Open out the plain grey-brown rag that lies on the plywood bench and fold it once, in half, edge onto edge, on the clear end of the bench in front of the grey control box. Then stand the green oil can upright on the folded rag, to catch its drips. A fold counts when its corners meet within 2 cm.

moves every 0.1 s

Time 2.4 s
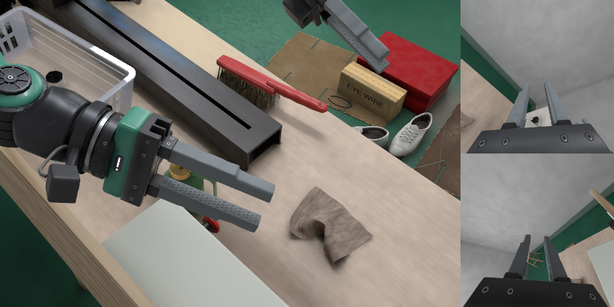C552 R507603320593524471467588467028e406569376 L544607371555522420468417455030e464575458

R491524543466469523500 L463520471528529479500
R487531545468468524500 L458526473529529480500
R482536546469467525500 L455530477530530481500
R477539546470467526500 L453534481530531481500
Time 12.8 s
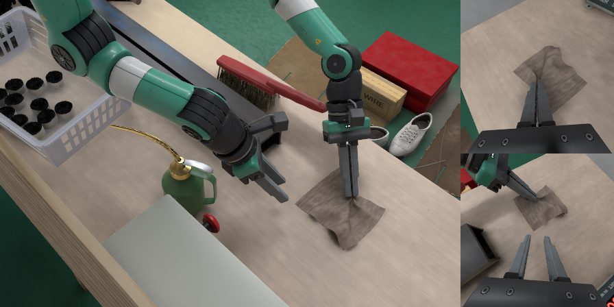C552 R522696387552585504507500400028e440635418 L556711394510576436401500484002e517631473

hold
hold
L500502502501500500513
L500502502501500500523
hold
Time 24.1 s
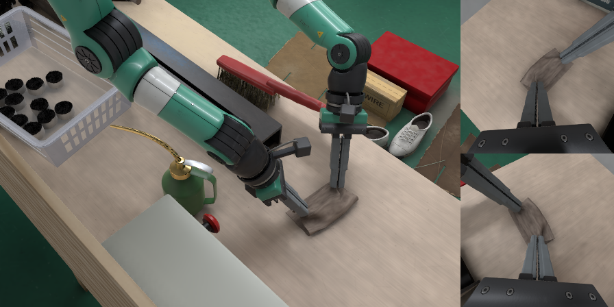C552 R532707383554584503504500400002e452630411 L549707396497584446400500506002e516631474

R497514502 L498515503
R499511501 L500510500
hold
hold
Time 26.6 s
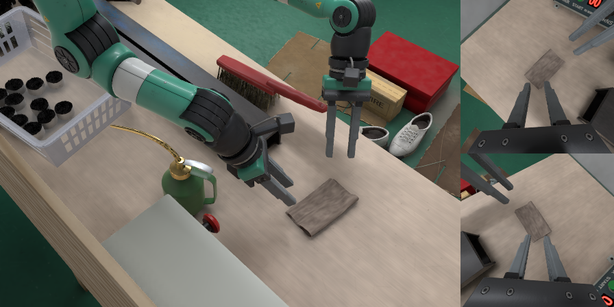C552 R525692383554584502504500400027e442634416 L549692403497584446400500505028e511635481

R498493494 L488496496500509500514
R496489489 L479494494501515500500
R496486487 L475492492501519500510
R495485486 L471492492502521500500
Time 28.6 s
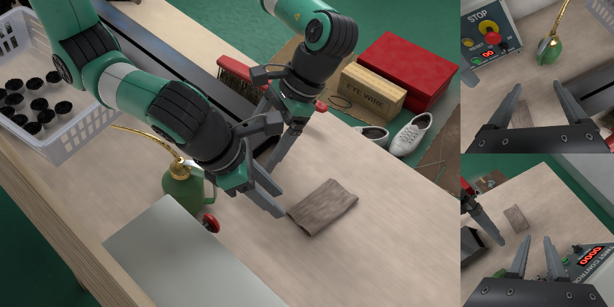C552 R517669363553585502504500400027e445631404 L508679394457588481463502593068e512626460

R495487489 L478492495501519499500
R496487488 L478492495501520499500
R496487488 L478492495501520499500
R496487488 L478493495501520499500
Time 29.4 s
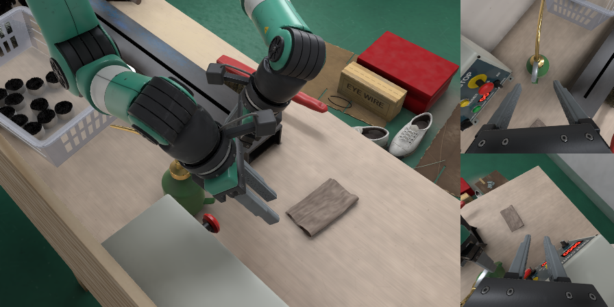C552 R514660355553585502504500400027e447627398 L492674390456590504510501600068e507617446

R498492493 L486495497501513499500
R498495496 L492497498
R499498498 L496499500500503500500
hold
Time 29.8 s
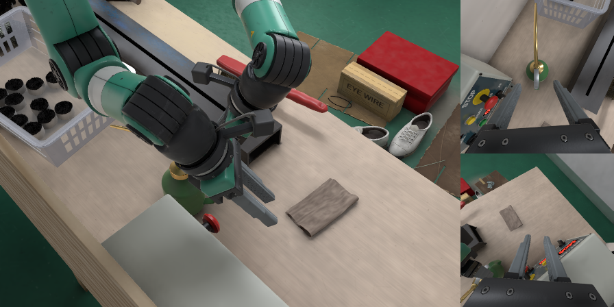C552 R513658353553585502504500400027e447626396 L489673390458590509521500598068e506613442

hold
hold
L492509501500501500500
L483518503500502500497
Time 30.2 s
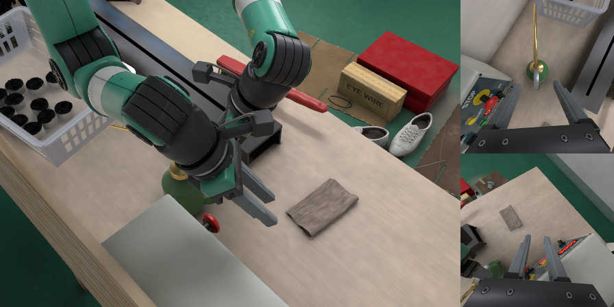C552 R513658353553585502504500400027e447626396 L488673390457590509522500598068e505614443

L474527506501504500500
L471529506500504500500
L474528506500503500495
L478524505
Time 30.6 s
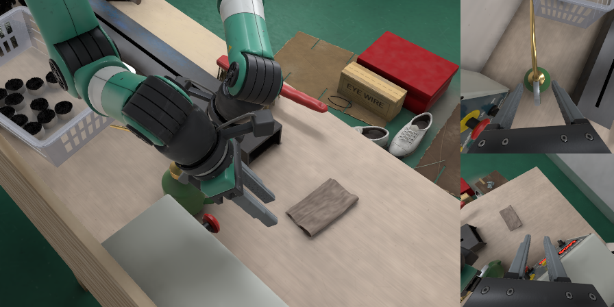C552 R513658353553585502504500400027e447626396 L479683392458590512526499597060e501614443

L487516503
hold
L499502500
L500500500500500500465
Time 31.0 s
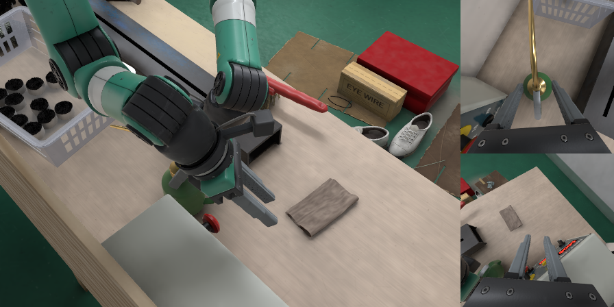C552 R513658353553585502504500400027e447626396 L476687393458590512526500596060e499615443

hold
hold
hold
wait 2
L501488500
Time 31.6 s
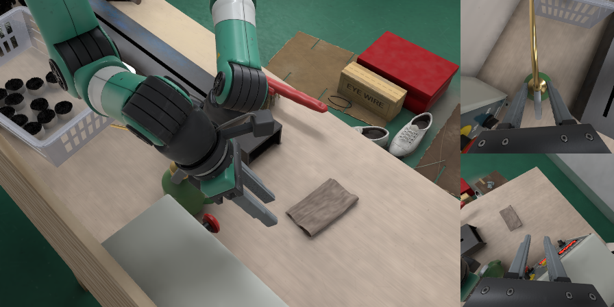C552 R513658353553585502504500400027e447626396 L476687393458590512526499596039e499614443

L504477500500499501500
L518473498499493501500
L533480497500487501500
L545490497500482500500
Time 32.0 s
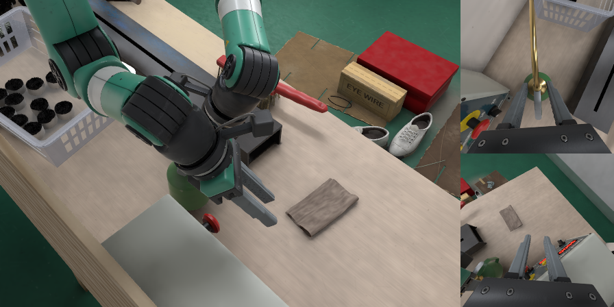C552 R513658353553585502504500400027e447626396 L481680393457590509520500598039e502617446

L549495496500480500500
L550498496500479500500
L551499496500479500500
L552499496500479500500
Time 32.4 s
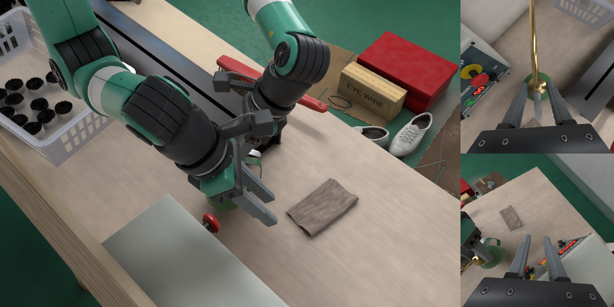C552 R513658353553585502504500400027e447626396 L498679391456590498495500600039e510619449

L552499497500479499500
L552499497500479499500
L552499496500479499500
L551499496500479500500
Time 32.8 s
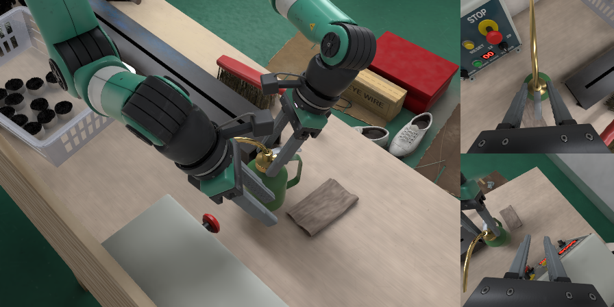C552 R513658353553585502504500400027e447626396 L516679390458590487470500596039e517619452

L552498496500479500500
L551498497500479500500
L550499497500480500500
L541503497500484500500
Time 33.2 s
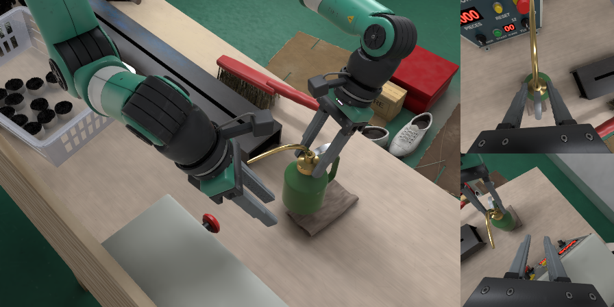C552 R513658353553585502504500400027e447626396 L533679388462590477448500585039e525615452

L529507498500488500500
L515507499
hold
L502501500
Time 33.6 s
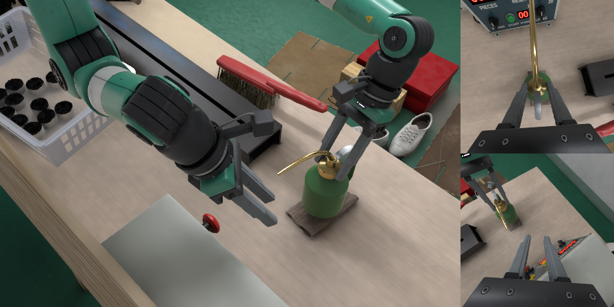C552 R513658353553585502504500400027e447626396 L541681387465590473439500579039e529613452

hold
hold
L500505500
L500512500
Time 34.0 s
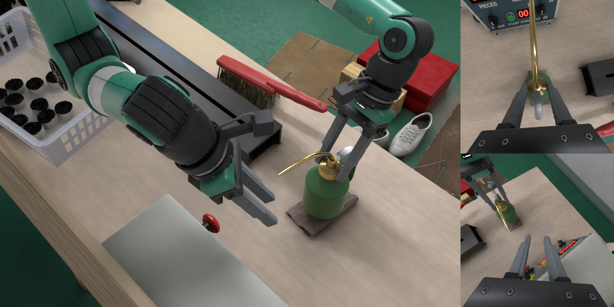C552 R513658353553585502504500400027e447626396 L541682387465590473439500579039e529613452

L500515500
L501512500
L501507500
hold
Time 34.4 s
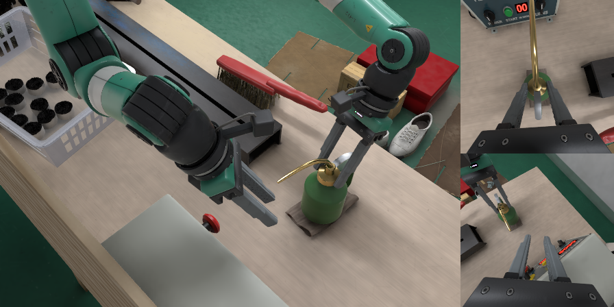C552 R513658353553585502504500400027e447626396 L541686387465590473439500579039e530611450

hold
hold
L500500500500500500529
hold
hold
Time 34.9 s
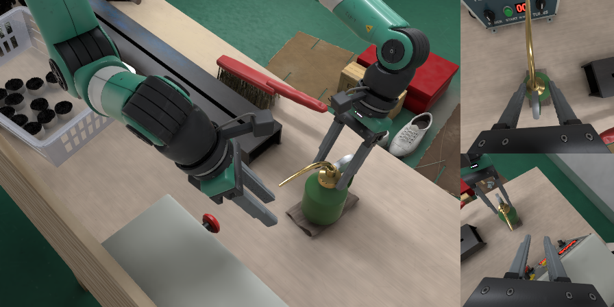C552 R513658353553585502504500400027e447626396 L541686387465590473439500579055e530611450

hold
hold
hold
L500499500
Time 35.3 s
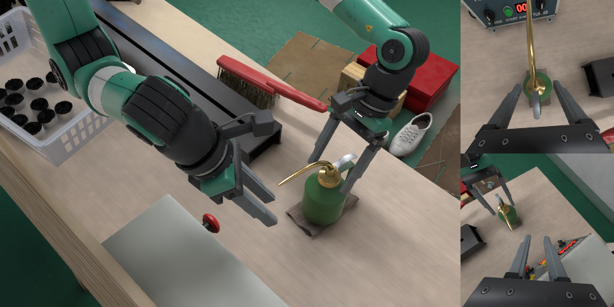C552 R513658353553585502504500400027e447626396 L541686387465590473439500579068e530611450

L504490502
L508479506
L513467510
L515461513
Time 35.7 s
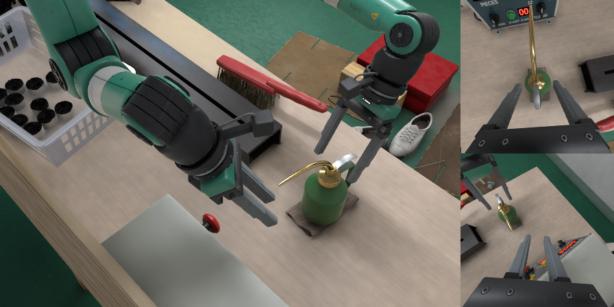C552 R513658353553585502504500400027e447626396 L544679389465590473439500579068e530613453

L517455514
L518452515
L516456514
L513465511
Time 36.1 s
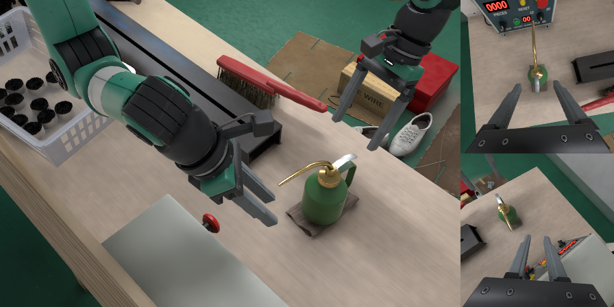C552 R513658353553585502504500400027e447626396 L550663394465590473439500579068e533614456

L508479507
hold
hold
hold
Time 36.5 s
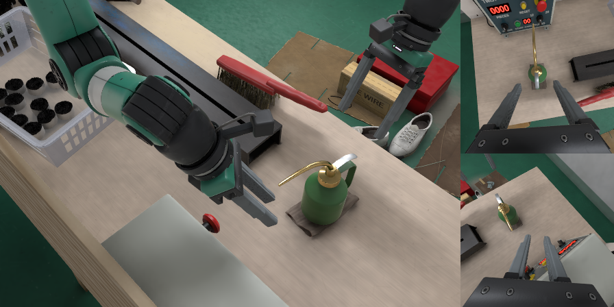C552 R513658353553585502504500400027e447626396 L551660395465590473439500579068e534613456

hold
hold
hold
hold
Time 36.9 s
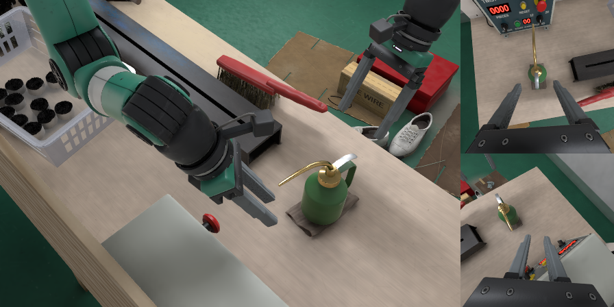C552 R513658353553585502504500400027e447626396 L551660395465590473439500579068e534613456

hold
hold
hold
hold
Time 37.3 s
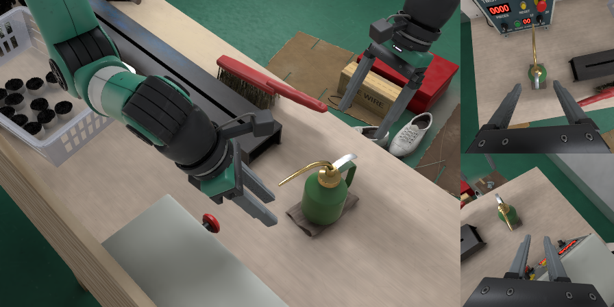C552 R513658353553585502504500400027e447626396 L551660395465590473439500579068e534613456

done
